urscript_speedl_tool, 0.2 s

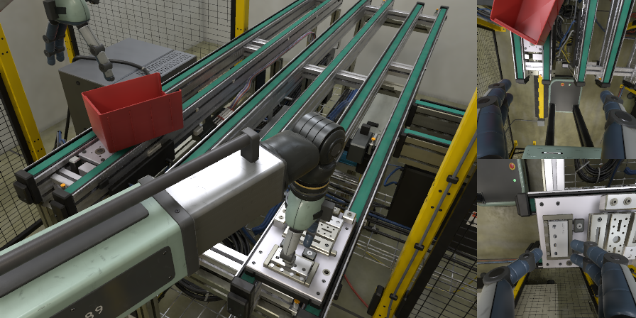R 122 553 446, 0 100 0, 48 0 88, 40, tips 0 -29 146, 12 28 147, -12 28 147. L -309 335 725, 0 100 0, 87 0 -49, 126, tips 0 75 145, 12 -74 147, -12 -74 147. Camera 1557, 2 62 79, 100 -3 0

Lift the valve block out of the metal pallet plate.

speedl(in_tool([0.013, 0.010, 0.014, 0.00, 0.00, 0.00]), a=5) # right
rq_move(173) # right
set_thumb([0.000, 0.000, 0.000]) # right
set_index([0.000, 0.000, 0.000]) # right
set_middle([0.000, 0.000, 0.000]) # right
speedl(in_tool([0.000, 0.000, 0.000, 0.00, 0.00, 0.00]), a=5) # left
rq_move(0) # left
set_thumb([0.000, 0.000, 0.000]) # left
set_index([0.000, 0.000, 0.000]) # left
set_middle([0.000, 0.000, 0.000]) # left
